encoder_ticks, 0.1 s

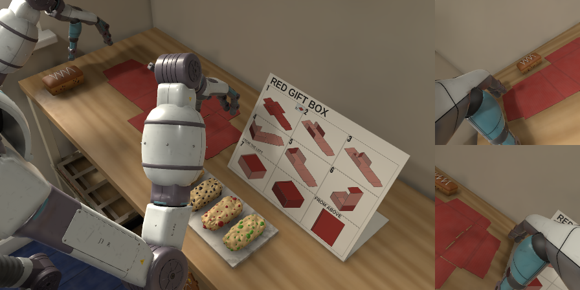R joints 42 18 -20 124 13 -104 28, 642 -133 153, 1 0 -100, 100 0 1, 119, tips 21 -13 152, 30 130 154, 6 130 154. L joints 29 30 14 121 35 -97 5, 610 419 154, 1 -2 -100, -100 1 -1, 119, tips 21 14 152, 30 -130 154, 6 -130 154. Torso joints 519. Base. Camera -5 -820 938, 51 52 -68, 71 -70 0
2523,2258,1816,3458,2191,859,2366,119,21,-13,152,30,130,154,6,130,154,2376,2393,2207,3420,2443,944,2105,119,21,14,152,30,-130,154,6,-130,154,519,0,0,2048

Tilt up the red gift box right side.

2523,2257,1815,3459,2190,859,2366,119,21,-13,152,30,130,154,6,130,155,2375,2394,2208,3419,2443,944,2104,119,21,13,152,30,-130,154,6,-130,154,519,15,-24,2079
